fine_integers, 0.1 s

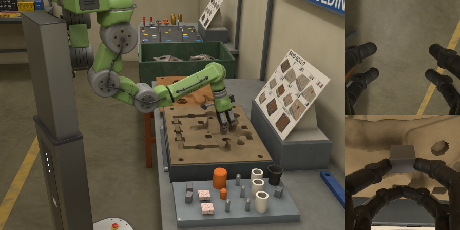R 518 -304 150, 25 -11 -96, 40 92 0, 23, tips 18 -19 145, 18 20 145, -18 5 140, -18 -5 140. L 202 561 195, 0 0 -100, -95 32 0, 63, tips 18 39 147, 18 -39 147, -18 -39 147, -18 39 147. Base. Camera -475 -1366 891, 50 75 -43, 83 -56 0
51808,-30366,14958,5878,28133,-873,2276,1844,-1871,14517,1842,2005,14538,-1842,463,14018,-1842,-474,14019,20183,56069,19549,-18321,25483,43,6265,1842,3938,14661,1842,-3927,14650,-1842,-3928,14651,-1842,3928,14650,0,0,0

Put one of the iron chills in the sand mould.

52686,-24626,14998,6385,28047,-808,793,1843,1516,12600,1842,-2806,11425,-1842,-2522,11922,-1842,2513,11923,20177,56073,19554,-18319,25483,25,6265,1842,3883,14657,1842,-3961,14653,-1842,-3923,14658,-1842,3924,14656,-13,3,1
